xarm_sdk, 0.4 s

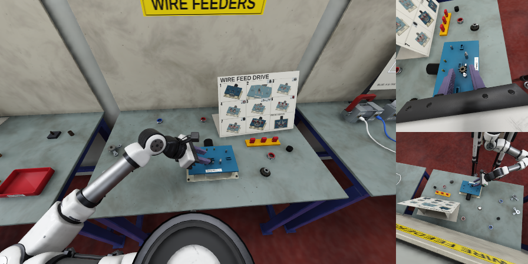R 570 -53 116, 18 -71 -68, -97 -24 0, 34. Base. Head -4 47. Camera 250 -5 596, 68 -5 -73, -7 -100 0
arm.set_servo_cartesian([570.1, -53.0, 115.6, 179.9, -47.3, -76.0])
arm.set_gripper_position(263)
base.move(0.0, 0.0, 0.0)
head.move(-3.9, 46.7)

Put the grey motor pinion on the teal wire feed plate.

arm.set_servo_cartesian([570.8, -53.8, 112.4, 179.6, -47.9, -75.8])
